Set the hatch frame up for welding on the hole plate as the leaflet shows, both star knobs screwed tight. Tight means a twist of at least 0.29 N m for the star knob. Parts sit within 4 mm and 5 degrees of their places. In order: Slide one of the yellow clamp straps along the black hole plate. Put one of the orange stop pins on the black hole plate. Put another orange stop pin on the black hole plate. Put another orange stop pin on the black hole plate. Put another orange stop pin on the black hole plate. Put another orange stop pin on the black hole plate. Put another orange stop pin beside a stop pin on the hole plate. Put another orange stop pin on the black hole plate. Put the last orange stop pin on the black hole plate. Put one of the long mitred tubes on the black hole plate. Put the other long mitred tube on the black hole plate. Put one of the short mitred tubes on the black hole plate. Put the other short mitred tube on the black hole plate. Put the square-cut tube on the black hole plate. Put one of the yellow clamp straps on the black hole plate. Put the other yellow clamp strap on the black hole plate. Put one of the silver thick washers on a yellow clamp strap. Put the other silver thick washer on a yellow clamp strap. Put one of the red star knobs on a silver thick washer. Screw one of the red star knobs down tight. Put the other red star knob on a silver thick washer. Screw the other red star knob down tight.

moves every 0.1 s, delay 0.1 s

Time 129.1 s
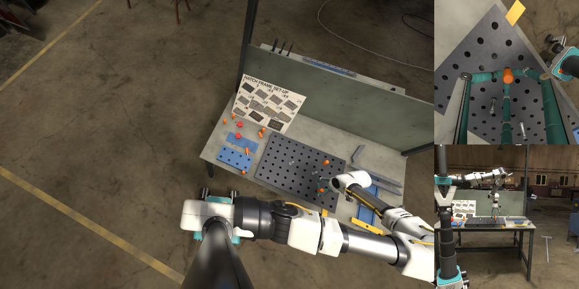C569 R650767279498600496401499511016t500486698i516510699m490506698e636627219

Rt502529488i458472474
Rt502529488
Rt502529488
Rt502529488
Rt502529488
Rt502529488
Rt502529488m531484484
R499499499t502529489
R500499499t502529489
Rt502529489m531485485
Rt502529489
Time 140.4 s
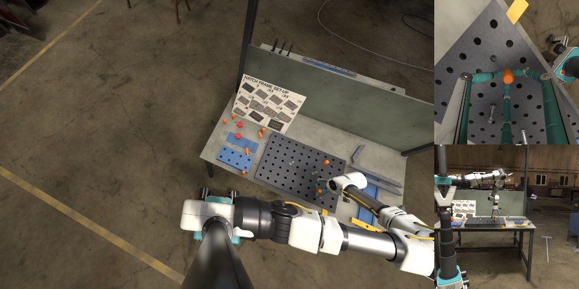C569 R651773279499600496401499511016t500486699i516510699m490506698e638630221

R498501498t502529488
R498502498t502529488
R498502498t502529489
Rt502529489
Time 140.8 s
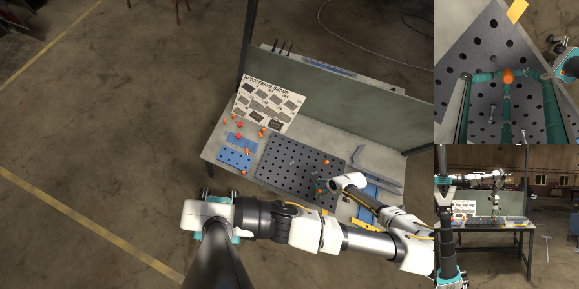C569 R651773279499600495401499511016t500486699i516510699m490506698e638630222

R496501498t502529489m529487487
R495500497t502529489
Rt502529489
R494500498t502529488
R496499498t502529488
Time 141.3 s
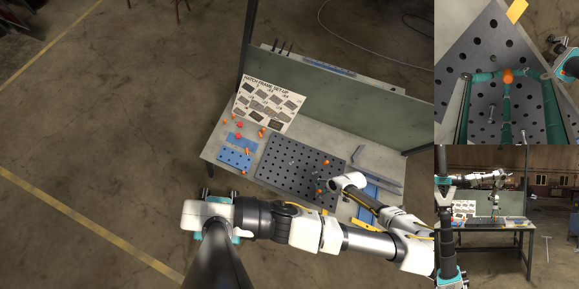C569 R651773279499600495401500511017t500486699i516509699m490506698e637630221

R497500499t502529488
R498501499t502529488
Rt502529488
R498502498t502529489
R497502498t502529489
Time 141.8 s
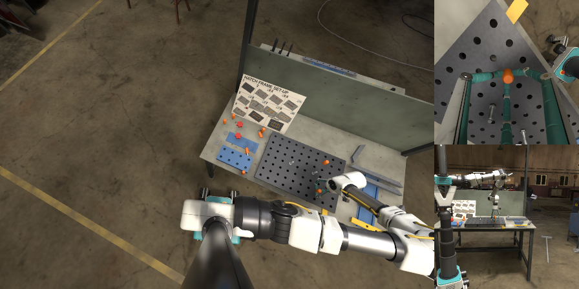C569 R651773279499600495401499511016t500486699i516509699m490506698e638630222

R496501499t502529489
R496500501t502529489
R495500500t502529488
R496499500t502529488
R496499501t502529488
R497500500t502529488
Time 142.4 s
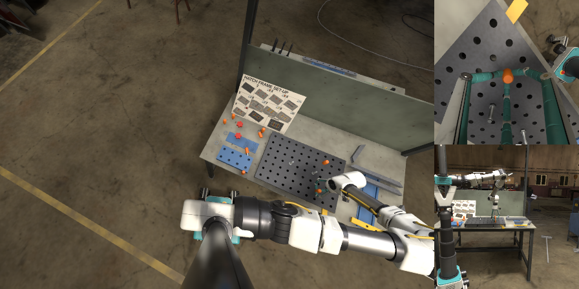C569 R650773280499600495401500511016t500486699i516509699m491506698e637630222

R497501500t502529488
R498501500t502529488
R498502500t502529488
Rt502529488
Rt502529488
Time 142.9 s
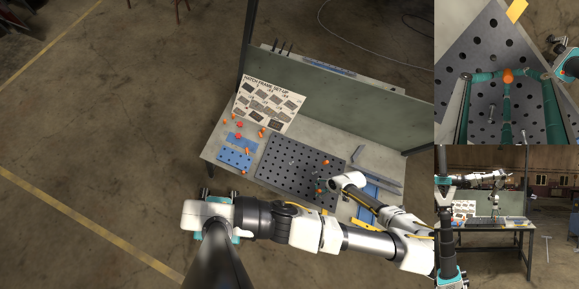C569 R651773280499600495401499511016t500486699i516509699m491506698e638631222

R498501502t502529489
R498500502t502529489
R499499503t502529488
R500499502t502529488
Rt502529488
